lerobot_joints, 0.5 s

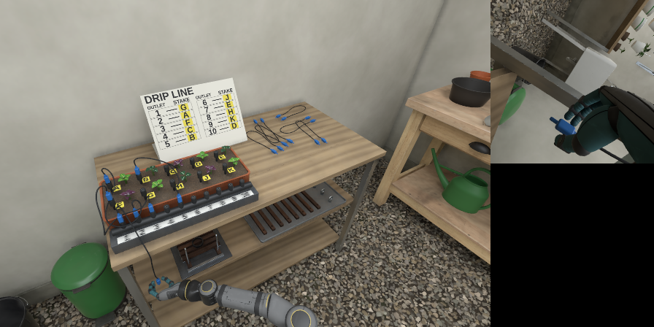R joints -122 -83 -99 108 8 6 -174, 590 166 600, 92 30 -26, -29 95 6, 24, tips 13 21 105, 18 58 106, 4 57 105. Torso joints 164. Base. Camera 31 66 1544, 71 -32 -63, -40 -91 0
{"j1.pos": -122.5, "j2.pos": -83.3, "j3.pos": -99.1, "j4.pos": 107.8, "j5.pos": 8.3, "j6.pos": 6.1, "j7.pos": -173.7, "grip.pos": 29, "thumb_x.pos": 12.6, "thumb_y.pos": 21.3, "thumb_z.pos": 104.6, "index_x.pos": 17.8, "index_y.pos": 57.6, "index_z.pos": 105.6, "middle_x.pos": 3.7, "middle_y.pos": 57.4, "middle_z.pos": 104.8, "t1.pos": 164.3, "forward.pos": 0.0, "left.pos": 0.0, "turn_left.pos": 0.0}

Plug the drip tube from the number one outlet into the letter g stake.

{"j1.pos": -122.5, "j2.pos": -83.3, "j3.pos": -99.1, "j4.pos": 107.8, "j5.pos": 8.3, "j6.pos": 6.1, "j7.pos": -173.6, "grip.pos": 0, "thumb_x.pos": 12.6, "thumb_y.pos": 30.1, "thumb_z.pos": 104.6, "index_x.pos": 17.8, "index_y.pos": 46.0, "index_z.pos": 105.7, "middle_x.pos": 3.8, "middle_y.pos": 47.6, "middle_z.pos": 105.7, "t1.pos": 164.3, "forward.pos": -0.2, "left.pos": 0.1, "turn_left.pos": 0.0}
